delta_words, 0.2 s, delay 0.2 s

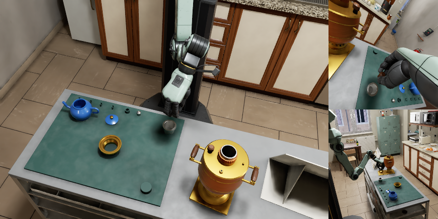R 85 900 738, 0 100 0, -61 0 -79, 12, tips 20 39 149, 31 70 150, 7 72 150, -13 52 67. Base. Camera 1093, 3 77 64, 100 -4 0

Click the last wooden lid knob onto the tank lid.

R right 47 up 36 near 48 ccw 3 close 12t499508498i500496499m500494498r500500500 B500500500
